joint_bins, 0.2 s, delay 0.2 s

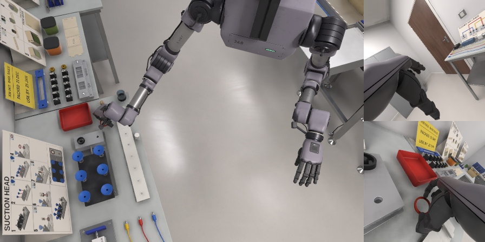R joints 6 28 66 -8 -84 108, 358 -608 22, 0 0 -100, -37 -93 0, 24, tips 15 20 108, 23 73 110, 5 44 67, -11 40 60, -27 38 55. L joints -30 12 134 -2 -37 14, 399 300 221, 50 0 -87, -87 0 -50, 96, tips 15 12 123, 26 -105 124, 5 -106 125, -16 -106 122, -40 -102 103. Torso joints 617. Base. Camera 929 -8 1306, -48 -16 -87, -33 94 1

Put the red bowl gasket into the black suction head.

128 128 128 128 128 128 24 128 128 128 128 128 128 128 128 127 128 129 127 128 129 127 128 128 128 128 128 128 255 128 128 128 128 128 128 128 128 128 128 128 128 128 128 128 128 128 128 128
